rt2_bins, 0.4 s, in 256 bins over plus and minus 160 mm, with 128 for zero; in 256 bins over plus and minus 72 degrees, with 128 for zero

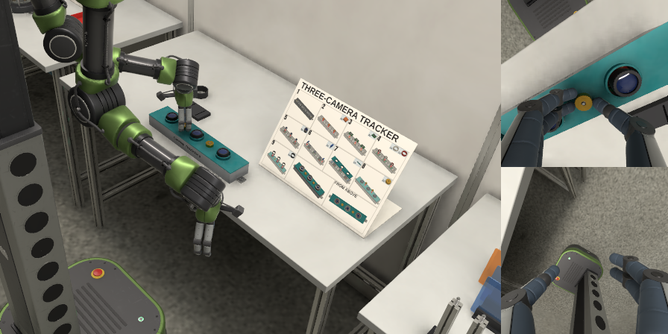R 165 -437 102, 0 0 -100, -80 -60 0, 73, tips 0 -46 145, 12 44 147, -12 45 146. L 469 21 60, 0 0 -100, 57 82 0, 23, tips 0 21 144, 12 -19 146, -12 -20 146. Base. Camera -489 -1139 1123, 58 51 -63, 71 -70 8

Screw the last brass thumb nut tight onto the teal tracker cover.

0 128 128 128 128 128 128 108 128 128 128 128 128 128 128 128 128 128 128 128 128 127 168 199 128 130 129 128 127 129 128 127 128 128 128 128
